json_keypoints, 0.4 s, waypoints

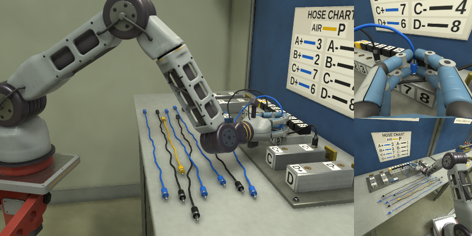R 486 -753 89, 73 -68 -1, -68 -73 6, 1, tips 18 -7 147, 18 11 148, -18 14 146, -18 -11 146. Base. Camera -469 -620 402, 93 18 -32, 19 -98 0
{"arm": {"points": [398.2, -671.4, 89.7, 493.3, -745.4, 88.1, 478.8, -760.9, 89.4], "thumb": [18.3, -6.5, 147.0], "index": [18.4, 10.7, 147.5], "middle": [-18.4, 13.6, 146.1], "ring": [-18.4, -11.5, 145.6]}, "base": [0.0, 0.0, 0.000]}

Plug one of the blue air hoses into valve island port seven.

{"arm": {"points": [377.2, -652.0, 98.3, 478.7, -719.0, 96.0, 451.3, -748.4, 98.1], "thumb": [18.3, -18.7, 146.2], "index": [18.4, 17.7, 146.5], "middle": [-18.4, 19.1, 146.9], "ring": [-18.4, -18.6, 146.3]}}
